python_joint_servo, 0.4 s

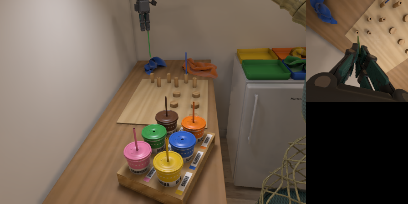R joints 129 32 31 58 -44 -81 -23, 923 -461 1164, 0 1 -100, -47 88 0, 5. Torso joints 635. Camera 555 854 1438, 23 -84 -49, -97 -22 -8
arm.servo_j([2.243, 0.559, 0.544, 1.015, -0.764, -1.422, -0.393])
arm.gripper.move(0.005)
torso.move(0.635)

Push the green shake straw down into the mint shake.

arm.servo_j([2.321, 0.507, 0.562, 1.048, -0.735, -1.484, -0.325])
arm.gripper.move(0.000)
torso.move(0.633)
